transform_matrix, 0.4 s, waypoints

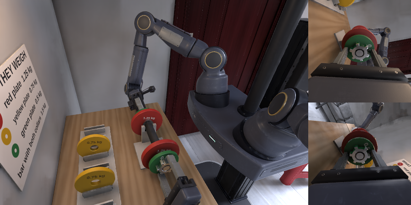R 401 -108 84, 0 100 0, 29 0 96, 68. L 402 149 85, 0 -100 0, -29 0 96, 68. Base. Camera 542 418 521, -27 -78 -57, -95 30 4
right matrix: -0.956 0.293 -0.002 0.401 -0.003 -0.004 1.000 -0.108 0.293 0.956 0.005 0.084; gripper: 0.068
left matrix: 0.957 -0.289 0.005 0.402 0.003 -0.005 -1.000 0.149 0.289 0.957 -0.004 0.085; gripper: 0.068
base: 0.000 0.000 0.000

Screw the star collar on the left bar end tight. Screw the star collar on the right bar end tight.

right matrix: -0.790 -0.614 -0.003 0.401 -0.001 -0.003 1.000 -0.109 -0.614 0.790 0.002 0.084
left matrix: 0.788 0.616 0.003 0.402 0.001 0.003 -1.000 0.149 -0.616 0.788 0.001 0.085
